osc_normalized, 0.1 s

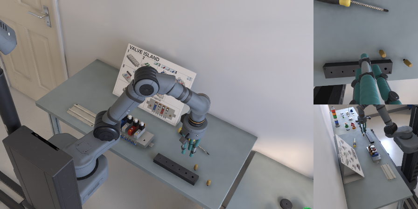R 420 -316 961, 0 1 -100, 66 -76 -1, 28. Base. Camera -434 -607 2087, 63 35 -69, 55 -83 7

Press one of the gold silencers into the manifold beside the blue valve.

[-0.006, -0.093, -0.049, -0.003, 0.004, -0.005, 0.57, 0.000, 0.000, 0.000]
